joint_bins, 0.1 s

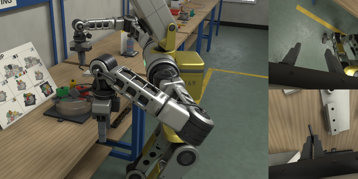R joints 118 69 -115 93 -78 94 -52, 428 -400 139, -5 2 -100, -96 28 6, 5. L joints 84 99 -53 122 108 -115 19, 260 420 222, 0 0 -100, -13 -99 0, 62. Torso joints 394. Base. Camera 210 1190 725, -4 -90 -43, -100 4 2

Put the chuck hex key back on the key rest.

123 129 128 112 128 130 111 0 128 128 128 128 128 128 128 143 128 128 128 128
